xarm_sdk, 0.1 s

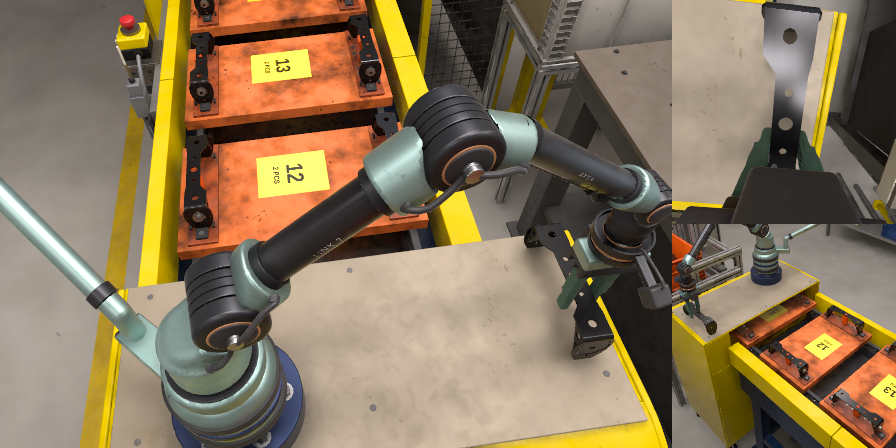R 402 -299 153, 0 0 -100, 71 -70 0, 28. Camera -81 -266 849, 45 39 -81, 61 -79 -4
arm.set_servo_cartesian([402.4, -299.4, 152.9, -179.8, 0.0, 45.2])
arm.set_gripper_position(296)

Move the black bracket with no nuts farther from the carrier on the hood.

arm.set_gripper_position(636)
